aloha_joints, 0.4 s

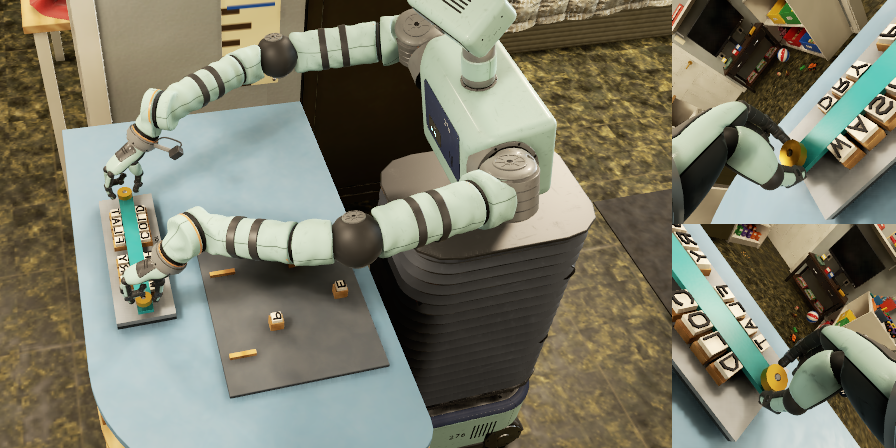R joints 84 35 -60 50 80 -62 39, 743 -153 56, 1 0 -100, 98 22 1, 22, tips 13 15 104, 13 63 105, 6 36 63. L joints 97 35 -91 51 91 -53 57, 741 137 58, 0 0 -100, -100 6 0, 18, tips 11 -18 104, 13 -61 105, 5 -37 59. Torso joints 182. Base. Camera 764 1157 1308, -25 -65 -72, -96 28 8
[1.696, 0.619, -1.592, 0.884, 1.590, -0.923, 1.000, 0.23, 0.011, -0.018, 0.104, 0.013, -0.061, 0.105, 0.005, -0.037, 0.059, 1.467, 0.611, -1.043, 0.866, 1.389, -1.084, 0.674, 0.27, 0.013, 0.015, 0.104, 0.013, 0.063, 0.105, 0.006, 0.036, 0.063, 0.182, 0.000, 0.000, 0.000]

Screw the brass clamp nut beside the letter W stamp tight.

[1.696, 0.619, -1.592, 0.885, 1.590, -0.923, 1.000, 0.00, 0.010, -0.031, 0.102, 0.014, -0.048, 0.103, 0.005, -0.037, 0.059, 1.467, 0.611, -1.043, 0.867, 1.389, -1.084, 0.674, 0.27, 0.012, 0.015, 0.104, 0.013, 0.063, 0.105, 0.006, 0.037, 0.062, 0.182, 0.000, 0.000, 0.000]
